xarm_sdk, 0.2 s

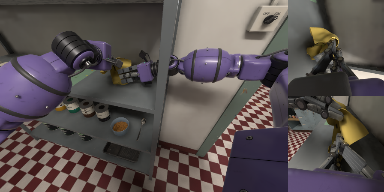R 703 -186 961, 63 70 -32, 68 -70 -19, 0. L 724 -155 1049, 75 -52 -41, 30 -28 91, 0. Camera 213 -42 1231, 68 -38 -62, -48 -87 0
right.set_servo_cartesian([703.3, -185.6, 961.4, -149.3, -67.9, 15.3])
right.set_gripper_position(0)
left.set_servo_cartesian([724.3, -155.2, 1049.1, 114.0, -3.2, 53.8])
left.set_gripper_position(0)

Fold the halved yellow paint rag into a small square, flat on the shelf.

right.set_servo_cartesian([695.0, -192.5, 959.4, -149.3, -67.2, 16.3])
left.set_servo_cartesian([731.5, -144.3, 1045.1, 114.2, -4.7, 52.3])
left.set_gripper_position(5)
